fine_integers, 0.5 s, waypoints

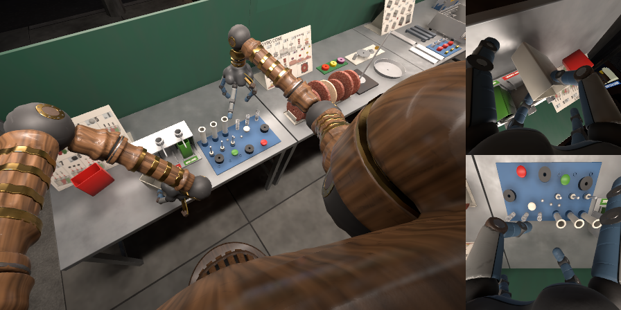R 736 -410 1086, 0 0 -100, 68 73 0, 70, tips 0 -45 179, 145 0 159, 0 44 178, -146 0 157. L 538 63 953, 60 43 -67, -61 79 -4, 51, tips 0 34 178, 116 0 177, 0 -37 178, -116 0 177. Base. Camera 98 -37 1773, 45 -25 -86, -48 -88 0
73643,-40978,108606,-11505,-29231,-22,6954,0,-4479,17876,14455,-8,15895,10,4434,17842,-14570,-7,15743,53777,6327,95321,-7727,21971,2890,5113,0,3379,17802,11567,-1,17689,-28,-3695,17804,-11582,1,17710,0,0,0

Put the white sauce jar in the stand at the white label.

73643,-40890,108612,-11505,-29232,-16,6978,0,-4446,17835,14633,-8,15775,15,4444,17837,-14531,-8,15777,52212,9221,95056,-883,22377,461,3665,0,1021,16530,11550,0,17695,-125,-194,15905,-11643,1,17668,2,5,0
